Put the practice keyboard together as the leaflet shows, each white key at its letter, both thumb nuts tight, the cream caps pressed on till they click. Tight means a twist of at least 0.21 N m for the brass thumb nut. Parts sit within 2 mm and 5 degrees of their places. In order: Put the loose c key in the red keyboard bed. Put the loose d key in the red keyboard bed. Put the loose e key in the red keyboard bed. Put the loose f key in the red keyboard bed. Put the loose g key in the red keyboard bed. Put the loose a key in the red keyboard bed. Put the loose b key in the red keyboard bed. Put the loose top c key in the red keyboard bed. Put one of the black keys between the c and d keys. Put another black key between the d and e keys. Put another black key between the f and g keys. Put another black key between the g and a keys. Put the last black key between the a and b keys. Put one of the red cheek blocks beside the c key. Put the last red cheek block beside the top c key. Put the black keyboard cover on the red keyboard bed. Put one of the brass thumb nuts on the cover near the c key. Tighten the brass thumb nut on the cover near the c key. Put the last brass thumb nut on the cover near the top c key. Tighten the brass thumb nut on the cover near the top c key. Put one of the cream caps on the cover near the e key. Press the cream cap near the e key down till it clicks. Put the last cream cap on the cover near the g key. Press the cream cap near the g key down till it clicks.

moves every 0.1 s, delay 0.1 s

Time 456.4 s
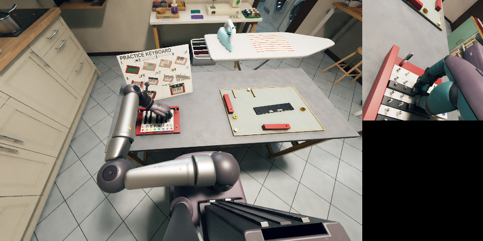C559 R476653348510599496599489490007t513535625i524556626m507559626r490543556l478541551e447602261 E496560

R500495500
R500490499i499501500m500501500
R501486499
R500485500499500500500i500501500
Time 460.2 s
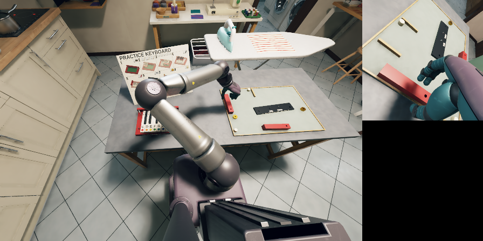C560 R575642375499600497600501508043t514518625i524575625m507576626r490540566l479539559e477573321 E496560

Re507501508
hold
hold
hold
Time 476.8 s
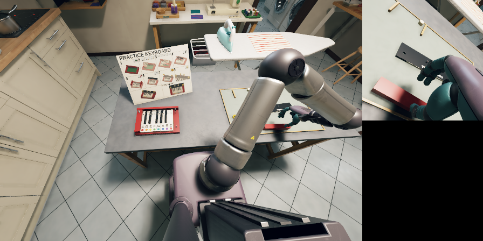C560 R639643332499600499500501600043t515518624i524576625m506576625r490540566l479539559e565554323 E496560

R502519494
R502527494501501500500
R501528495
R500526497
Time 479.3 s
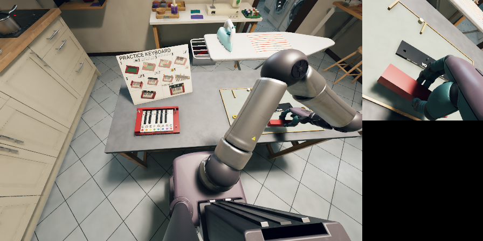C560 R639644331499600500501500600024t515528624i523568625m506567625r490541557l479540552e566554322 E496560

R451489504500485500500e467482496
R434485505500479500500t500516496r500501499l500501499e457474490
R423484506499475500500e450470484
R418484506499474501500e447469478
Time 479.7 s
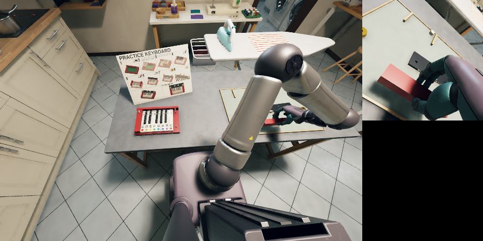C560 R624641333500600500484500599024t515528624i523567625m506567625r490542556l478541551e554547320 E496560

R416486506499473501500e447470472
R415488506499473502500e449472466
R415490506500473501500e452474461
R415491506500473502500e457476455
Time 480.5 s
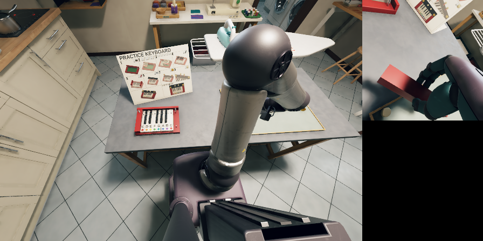C560 R573634338500600498433501574024t514528624i523567625m506567625r490542556l478542551e527531298 E496560

R416498505500473502500
R416499505500473502500
R416499506500473502500
R416499506500473502500
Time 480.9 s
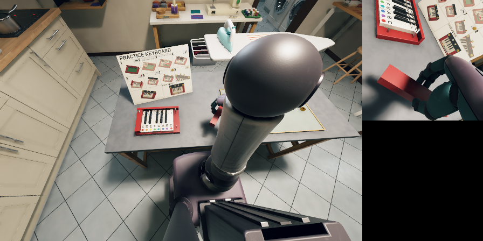C559 R541634341499600497412500547024t514528624i523567625m506567625r490542556l478542551e525527280 E496560

R416499506500473502500e488501498
R416498506500473502500e481504506
R416498507500473502500e474506512
R419500506500474502500e471507516
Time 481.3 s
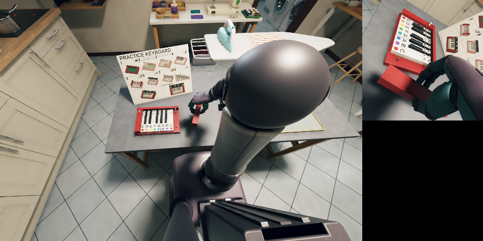C559 R517634343499600496402500522024t514528624i523567625m506567625r490542556l478542551e522527279 E496560

R432504505500479502500e471509518
R449509503500484502500e473509518
R471509502
R487505501
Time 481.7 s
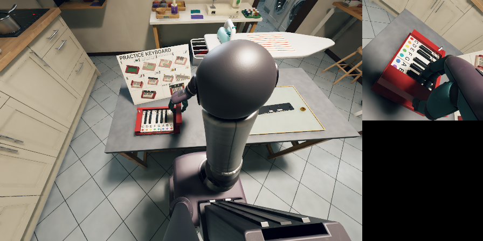C560 R494635346499600495400499496024t514528624i523567625m506567625r490542556l478542551e514530284 E496560

R497501500501499501500
hold
hold
hold
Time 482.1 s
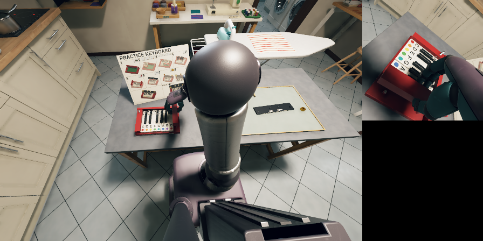C560 R490636346498600496400498492024t514528624i523567625m506567625r490542556l478542551e511531286 E496560

hold
hold
R503500499
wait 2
R502499500
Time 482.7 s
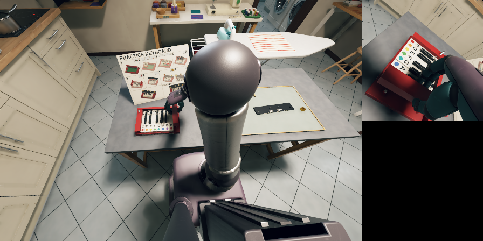C560 R490636346498600496400498492024t514528624i523567625m506567625r490542556l478542551e511531286 E496560

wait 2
R502503499500501499500
R502507499
R503509499500502498500
R503509499
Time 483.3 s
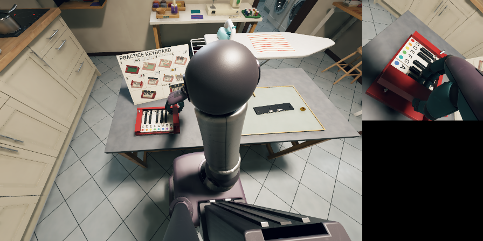C560 R491638346499600496400499493024t514528624i523567625m506567625r490542556l478542551e511531287 E496560

R502507499
R501505499501501499500
R501504499
R501503499
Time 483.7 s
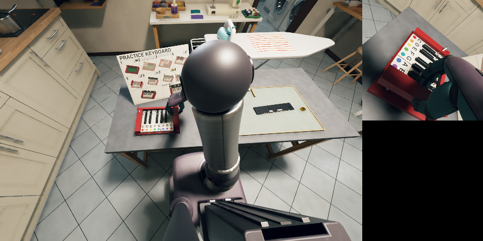C560 R491640346500600496400500494024t514528624i523567625m506567625r490542556l478542551e510531288 E496560

hold
hold
hold
hold
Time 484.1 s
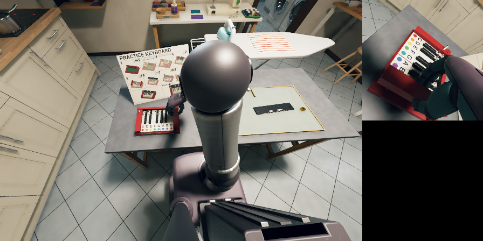C560 R491641346501600497400500494024t514528624i523567625m506567625r490542556l478542551e510531288 E496560

R501504499
R501508499499500501500
R501511499
R501511499
R501510499
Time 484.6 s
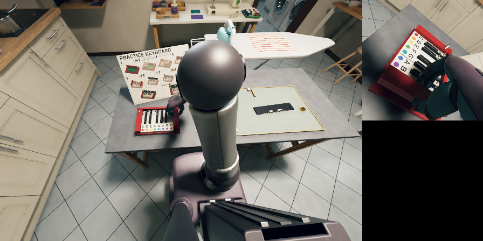C560 R491644346500600496400500494024t514528624i523567625m506567625r490542556l478542551e508533291 E496560

R501509499
R501506499
hold
hold
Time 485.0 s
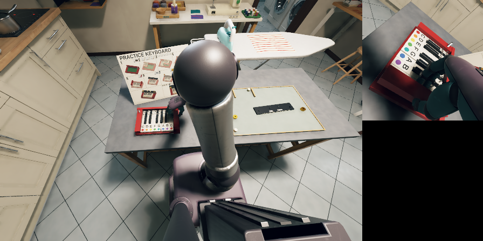C560 R491647346500600496400500494024t514528624i523567625m506567625r490542556l478542551e507534293 E496560

hold
R502501499501498500500
R503504499502497500500
R503505499
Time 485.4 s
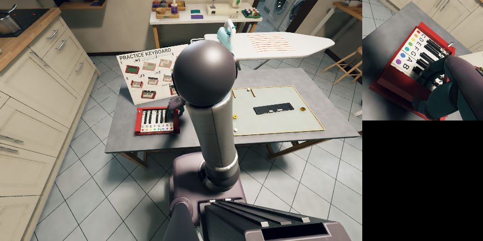C560 R491647346500600497400500493024t514528624i523567625m506567625r490542556l478542551e507534293 E496560

R502506499
R500504499
R500502499500502500500
R499500499500503500500
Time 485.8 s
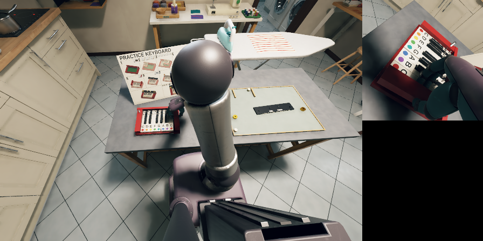C560 R492649346500600497400500492024t514528624i523567625m506567625r490542556l478542551e506534294 E496560

R500500499500503500500
R500501499
R500503499
R501504499
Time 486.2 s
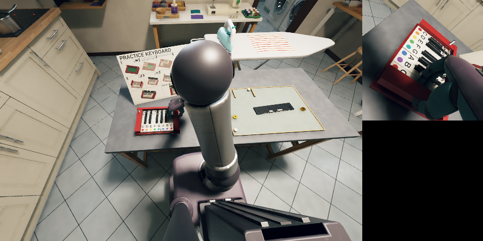C560 R491650346500600497400500495024t514528624i523567625m506567625r490542556l478542551e506534294 E496560

R501505499e494503503
R501506499
R501507499
R501505499
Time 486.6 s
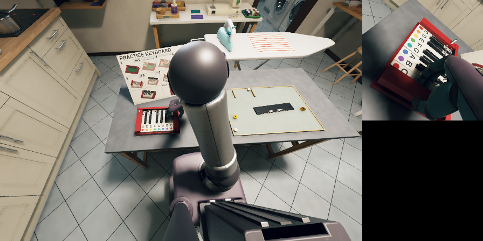C560 R491652346500600497400500495024t514528624i523567625m506567625r490542556l478542551e504535295 E496560

hold
Rt502516495i499491497r500501500
hold
hold
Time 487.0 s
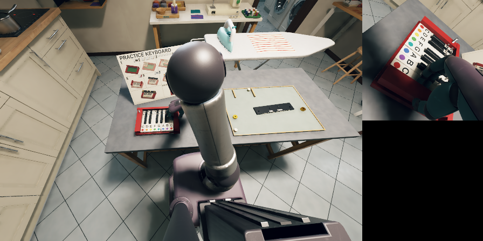C560 R491653346500600497400500495024t514528624i523567625m506567625r490543556l478542551e504536296 E496560

Rt501509498i500496499m500496499
R501499499500501500500t499500500i500500501m500501500r500499500
Rt500498500i500502500m500502500
R501498499t500497500i500503500m500503500
R501493499
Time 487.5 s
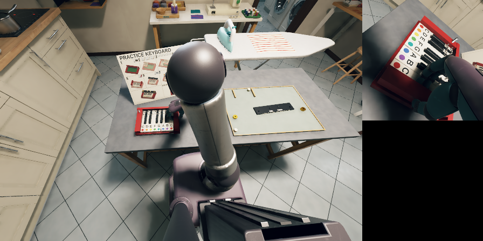C560 R491653346500600497400500496029t514525624i523569625m506569625r490542556l478542551e504536296 E496560

R501486499t500499500i500501500m500501500
R501476499t500499500i500499500r500498502l500499501
R501469500i500499500r500499506l501498505
R502465500l500499504
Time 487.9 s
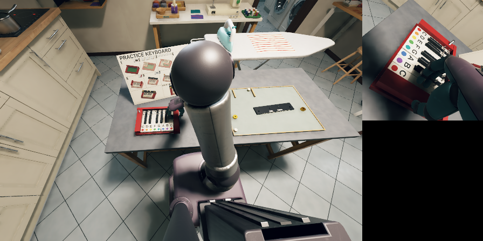C560 R491646346500600497400500496031t514524624i524570625m506570625r490541558l478540552e508533291 E496560

R502467500t501499500r500500504l500500504
R501476499l500499504
R501487499r500500502l501499504
hold
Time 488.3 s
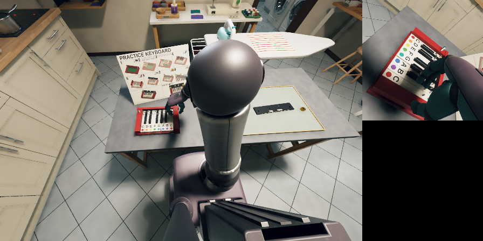C559 R491638346500600497400500496032t515523624i524569625m506570625r490541562l478539557e512530286 E496560

Rr500500502
Rr500500502
hold
R509500500500502501500t500488500i500513500m500512500
R522500502500506500500t500484500i500517500m500516500e502500501
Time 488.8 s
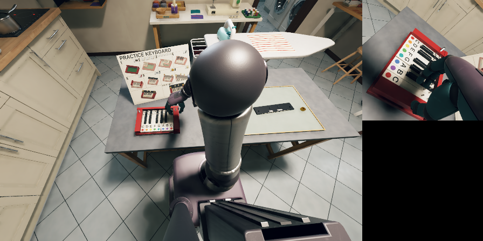C560 R492638346500600497400500496037t515521625i524572625m506573625r490541565l479539559e513530285 E496560

R543500506501511500500e505499502
R563500509501516500500e508499506
R578500511501520500500e510500512
R586500512500523500500e509503519
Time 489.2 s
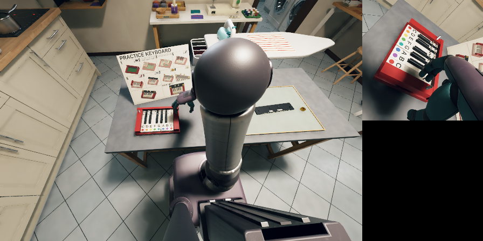C560 R509638349499600498401500512064t515508624i524586625m506586625r490541565l479539559e515530287 E496560

R589500512500524499500e507506527
R590500513500523499500e507509534
R590501513500523499500e510512541
R590501513500523499500e514515545
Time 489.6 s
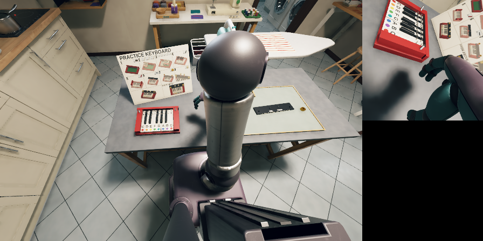C560 R534638352499600498406500534064t515507624i524586625m506586625r490541565l479539559e517531294 E496560

R589501512500524499500e520518547
R589501512500524499500e525520548
R589502512500524499500e532523547
R589503512501523499500e538525545
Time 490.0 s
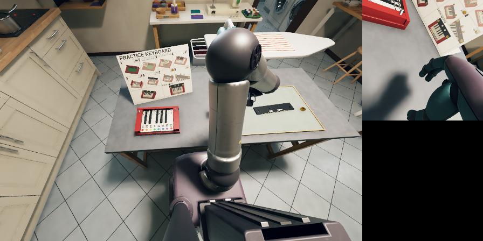C560 R563638356499600498419500558064t515507624i524586625m506586625r490541565l479539559e523537309 E496560

R589504512501523499500e543528541
R589505512501523499500e547529537
R589506512501523499500e550531532
R588507512500524500500e553532527
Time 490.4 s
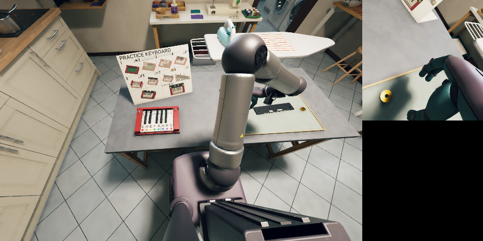C560 R593640360499600499437500578064t515507624i524586625m506586625r490541565l479539559e536546323 E496560

R588509513501524500500e554534522
R588510513501524499500e555535517
R588511513501523499500e555537512
R587511513501523499500e555538507
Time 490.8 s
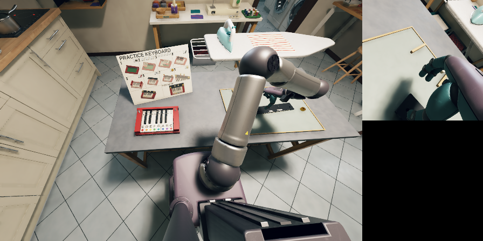C560 R622643364499600499460500592064t515507624i524586625m506586625r490541565l479539559e554557331 E496560

R579511511501521499500e551536502
R566509509501518499500e542531499
R545506507501513499500
R524503505
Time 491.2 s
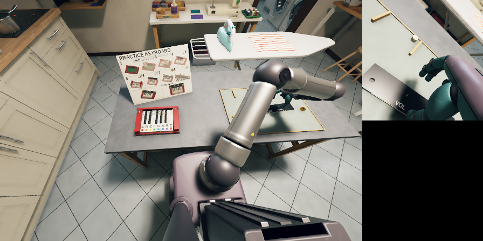C560 R649647367498600499483500599064t515507624i524586625m506586625r490541565l479539559e574571332 E496560

hold
hold
hold
hold
hold
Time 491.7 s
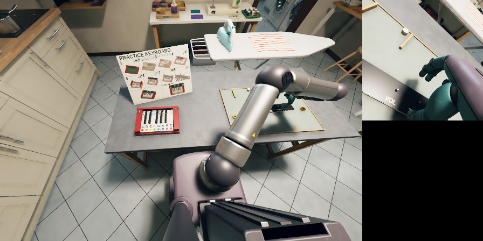C560 R651647368499600500486500599064t515507624i524586625m506586625r490541565l479539559e575572332 E496560

R499498499
R498498499
hold
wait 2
R499509496500501500500
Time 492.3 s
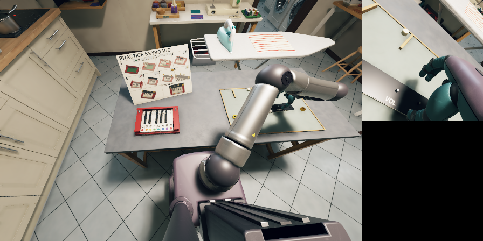C560 R651647368499600500486500599064t515507624i524586625m506586625r490541565l479539559e575571332 E496560

R500519494
R500526494
R500527495
R500525497501500499500
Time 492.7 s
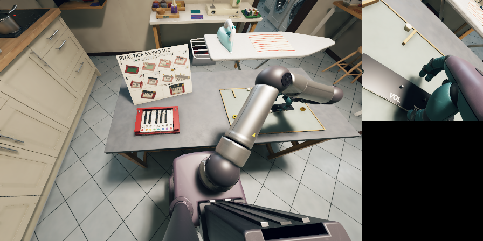C560 R651653366499600500487500599064t515507624i524586625m506586625r490541565l479539559e576573332 E496560

R499523499t500506500i500494500m500495500e503512505
R499516499
R499509500500500500500i500494500m500495500
Rt500504500i500500501m501500500
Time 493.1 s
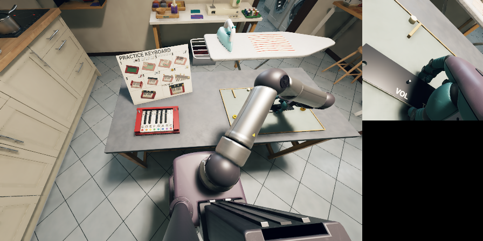C560 R651660366500600501487499599054t515512624i524581625m506582625r490541565l479539559e577577333 E496560

Ri500498500m500498500
R499500499t501515498i499492499m500493498r500500498l500500498
Rt501525495i499486498m499487497r500500497
Rt502528494i499485498m500486497l501500497
Rt502529494i499484498m500485497r499500497
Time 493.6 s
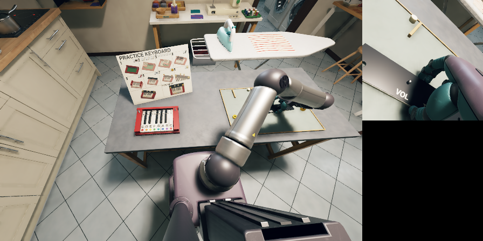C560 R651661366499600500487499599051t515514624i523580625m506581625r491541564l479539558e577577333 E496560

Rr499500497l501501498
Rl500500498
R499496499r500501497l500500498
R499491499
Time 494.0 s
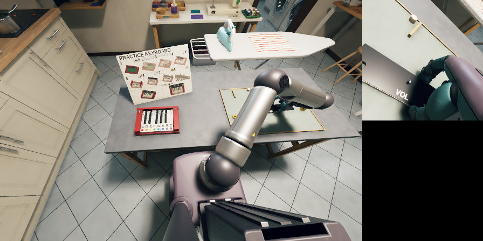C560 R651660366500600500487500599050t515514624i524579625m506580625r490541560l479540555e577577333 E496560

R499482499r500501497l500501498
R499474499
R500469500t503528493i499486498m499486497r500501498l500501498
R500468500
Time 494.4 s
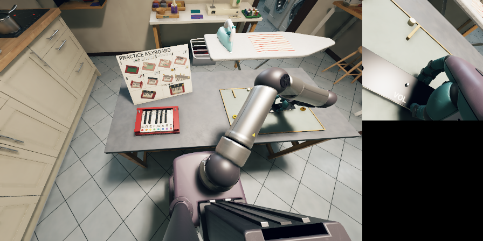C560 R651655366500600500487500599042t514519624i524576625m507576625r490542557l478540552e576573332 E496560

R500476499
Rt503529492m500488497r500501499l500501499
hold
hold
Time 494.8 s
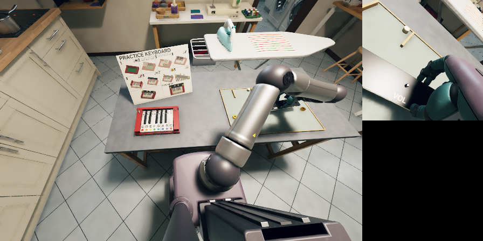C560 R651648366499600500487499599042t514518625i524575626m507575625r490543556l478541551e575571331 E496560

hold
R497485500e495496501
R492472500e489489499
R480464500t505529492e477479499
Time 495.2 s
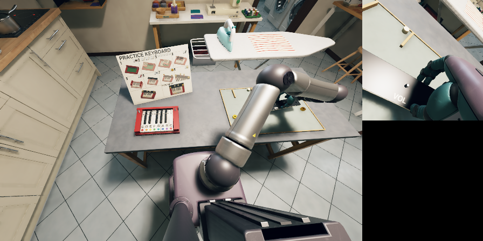C560 R651648366499600500487500599042t514518625i524575626m507575625r490543556l478542551e575571331 E496560

R466466499499501500500e466472499
R453476499e456470500
R445486499499501501500e451471500
R442495498499501501500e450474498
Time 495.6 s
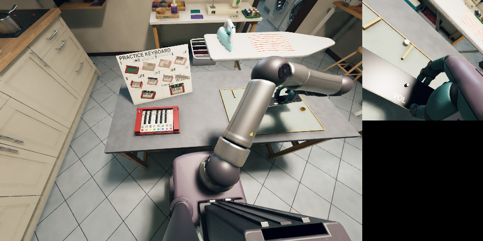C560 R642637367500600500488500599042t515518625i524575626m507575625r490543556l478542551e565563331 E496560

R440498498498501501500e450475495
R440498498e450476491
R440498499498501501500e450477488
R440498499e452478485
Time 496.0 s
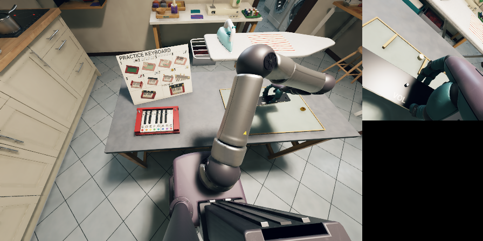C560 R623636367499600499489501599042t515518625i524575626m507575625r490543556l478542551e549554330 E496560

R440499499499501501500e453479482
R440499498499501501500e454480479
R441499498498501500500e455481476
R441499498498501500500e457482473
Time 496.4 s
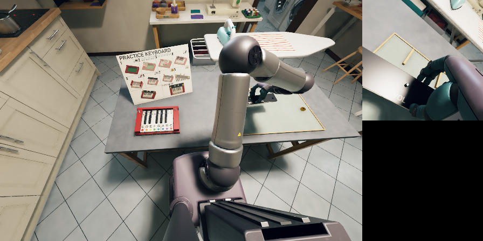C560 R604636367498600498490502599042t515518625i524575626m507575625r490543556l478542551e533547324 E496560

R441499499e459483470
R441499499499501501500e462485467
R441499498498501501500e464486465
R441498498e466488463
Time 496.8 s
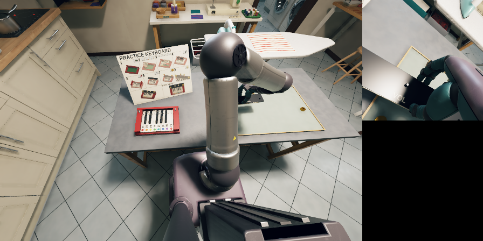C560 R582636367498600496492504600042t515518625i524575626m507575625r490543556l478542551e516540312 E496560

R441498499498501501500e468489463
R441499499e470491462
R441499499499501501500e471494463
R442499498499501501500e471496463
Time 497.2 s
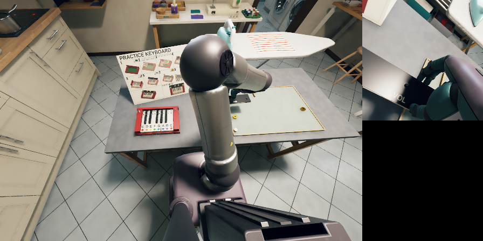C560 R565635367497600494493506600042t515518625i524575626m507575625r490543556l478542551e508537303 E496560

R442499498e471499465
R442499498498501501500
R442499499
R442499499e468508469
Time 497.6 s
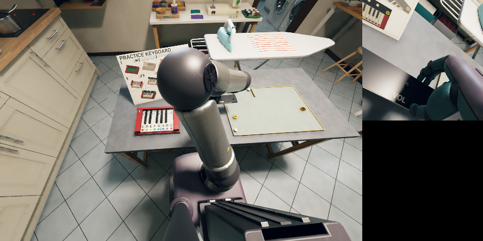C560 R543635367496600493494507600042t515518625i524575626m507575625r490543556l478542551e496537289 E496560

R442499499499501500500
R441499498
R442499498499501501500
R442498498499501501500e467519473
